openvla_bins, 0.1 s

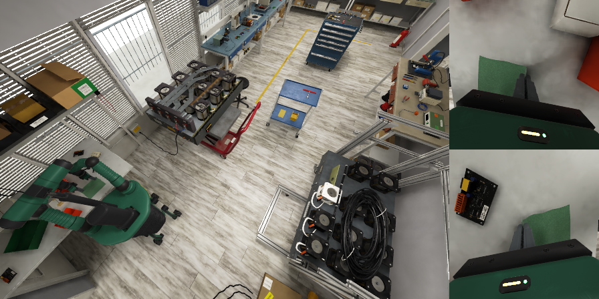R -1393 312 1600, 2 48 88, 84 47 -28, 3. L -1472 420 1543, 3 48 88, -84 -46 28, 3. Base. Camera 2426, -2 -48 -88

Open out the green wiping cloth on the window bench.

122 127 133 128 128 128 0 122 126 133 128 128 128 0 128 128 128
